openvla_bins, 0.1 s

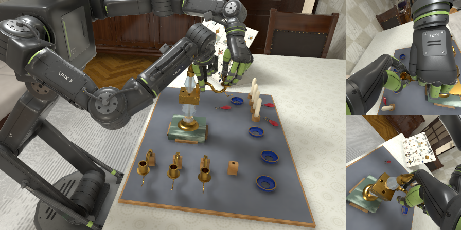R 100 -102 908, 16 81 56, 10 -58 81, 29, tips 15 24 125, 24 69 125, 6 69 126, -10 40 66, -21 39 60. L 178 -116 890, -23 86 46, -32 -51 80, 16, tips 16 -29 124, 25 -58 125, 7 -60 125, -10 -43 56, -22 -42 51. Base. Camera 616, 1 -84 -54

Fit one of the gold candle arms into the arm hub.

128 128 128 128 128 128 79 128 128 128 128 128 128 128 128 128 128 128 128 128 128 128 128 129 128 128 128 128 1 128 128 128 128 128 128 128 128 128 128 128 128 128 128 128 128 128 128
